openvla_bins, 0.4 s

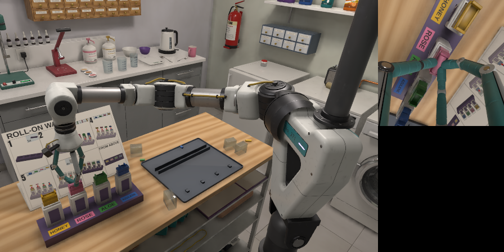R -387 187 928, -7 87 49, -64 -42 65, 4, tips 0 -13 199, 5 4 199, -4 3 199. Base. Camera 811, 6 -87 -49

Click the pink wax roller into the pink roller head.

129 126 126 128 128 128 0 128 128 128 128 128 128 128 128 128 128 128 128
